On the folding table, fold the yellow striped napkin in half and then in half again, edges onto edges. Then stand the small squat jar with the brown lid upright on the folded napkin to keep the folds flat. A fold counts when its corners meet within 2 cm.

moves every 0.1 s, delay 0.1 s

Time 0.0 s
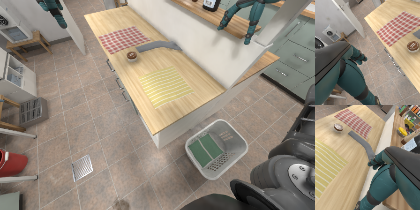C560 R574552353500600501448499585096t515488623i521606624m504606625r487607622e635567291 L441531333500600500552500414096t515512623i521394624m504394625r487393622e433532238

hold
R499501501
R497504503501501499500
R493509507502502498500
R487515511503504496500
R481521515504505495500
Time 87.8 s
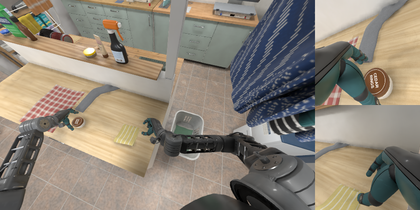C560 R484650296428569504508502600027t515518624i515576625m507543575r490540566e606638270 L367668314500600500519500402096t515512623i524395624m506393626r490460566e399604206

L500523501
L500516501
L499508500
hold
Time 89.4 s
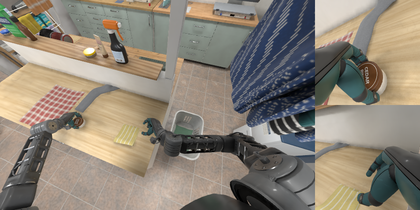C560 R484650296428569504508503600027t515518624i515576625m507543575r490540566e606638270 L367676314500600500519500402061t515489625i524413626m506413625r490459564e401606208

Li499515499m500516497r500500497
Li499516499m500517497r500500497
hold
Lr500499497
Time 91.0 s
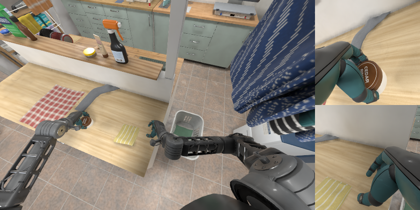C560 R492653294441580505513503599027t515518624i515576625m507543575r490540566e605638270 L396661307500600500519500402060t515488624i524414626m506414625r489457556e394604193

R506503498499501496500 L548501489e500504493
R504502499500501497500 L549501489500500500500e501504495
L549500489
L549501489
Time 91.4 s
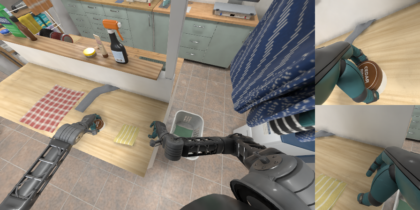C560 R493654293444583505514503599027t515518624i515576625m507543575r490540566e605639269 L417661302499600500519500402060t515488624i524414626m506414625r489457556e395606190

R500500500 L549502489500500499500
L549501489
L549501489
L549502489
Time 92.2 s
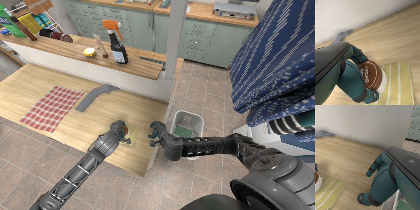C560 R493654293444583505514503599027t515518624i515576625m507543575r490540566e605639269 L453666293500600500519500402060t515488624i524414626m506414625r489457556e402617195

L503504499
hold
hold
L502508501
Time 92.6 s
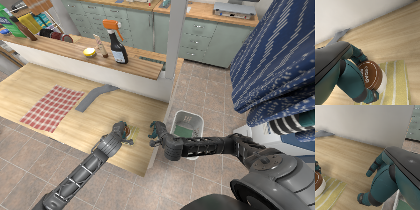C560 R493654293444583505514503599027t515518624i515576625m507543575r490540566e605639269 L453667293500600500519500402060t515488624i524414626m506414625r489457556e403617195

L503516502
L503517501
L500512501
L500507500
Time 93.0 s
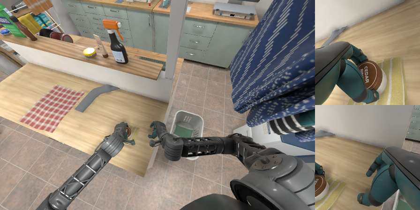C560 R493654293444583505514503599027t515518624i515576625m507543575r490540566e605639269 L454673294500600500519500402060t515488624i524414626m506414625r489457556e404619195

L500505500
L500503500
hold
hold
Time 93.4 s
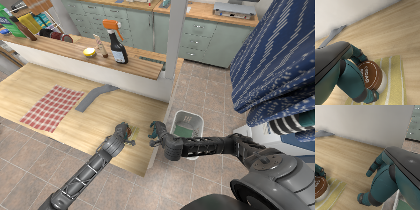C560 R493654293444583505514503599027t515518624i515576625m507543575r490540566e605639269 L454675294500600500519500402060t515488624i524414626m506414625r489457556e405620195

Lt501478497i498512499m501512498
Lt500493500i499504500m500504500
Lt500501500i500499500m500499500
Lt500503500i500497500m500497500
Lt500504500i500495500m500495500
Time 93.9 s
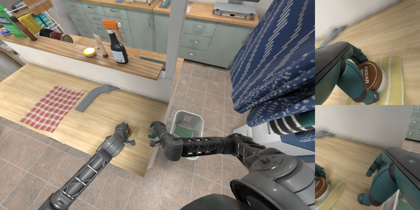C560 R493654293444583505514503599027t515518624i515576625m507543575r490540566e605639269 L454675294500600500519500402065t515491624i524412626m506412626r489457556e405620195

Lt500519499i500483499m500483499r500502504
Lt500517499i500485499m500485499r500503506
Lt500511500i500493500m500493500r501503507
L500499500i500503500m500501500r500501506
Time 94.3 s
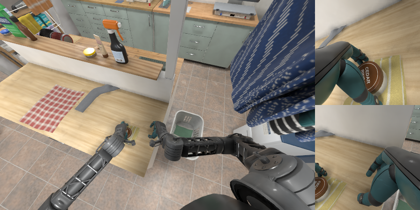C560 R493654293444583505514503599027t515518624i515576625m507543575r490540566e605639269 L454674294500600500519500402096t515508624i524396625m506397625r490460562e405620195

L500493500t500499500r500500504
L500485500t500498500i500500499
L500473500i500497499
L500463500e492486506
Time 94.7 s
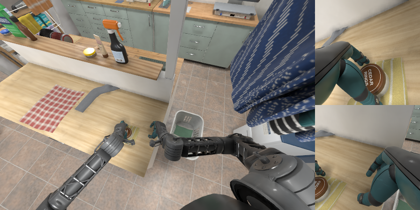C560 R493654293444583505514503599027t515518624i515576625m507543575r490540566e605639269 L454668294500600500519500402091t515507624i524403627m506399625r490460566e404618195

L500454500e491483508
L499451500e492483509
L500455500e493485509
L500463500
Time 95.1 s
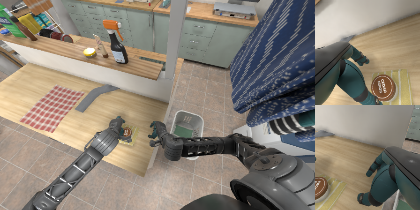C560 R493654293444583505514503599027t515518624i515576625m507543575r490540566e605639269 L454649294500600500519500402090t515506624i523403627m506399625r490460566e400611199

L501479500
hold
L500500500
hold
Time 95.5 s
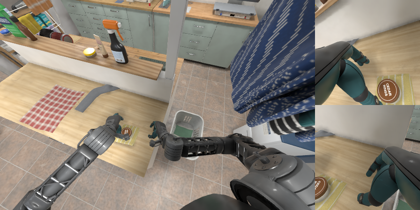C560 R493654293444583505514503599027t515518624i515576625m507543575r490540566e605639269 L454643294500600500519500402090t515506624i523403627m506399625r490460566e400610200

hold
hold
hold
hold
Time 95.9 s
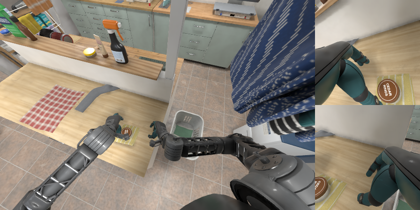C560 R493654293444583505514503599027t515518624i515576625m507543575r490540566e605639269 L454643294500600500519500402090t515506624i523403627m506399625r490460566e400610200

hold
hold
hold
hold
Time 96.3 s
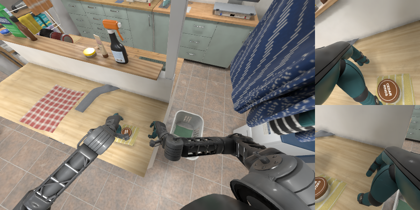C560 R493654293444583505514503599027t515518624i515576625m507543575r490540566e605639269 L454643294500600500519500402090t515506624i523403627m506399625r490460566e400610200

done
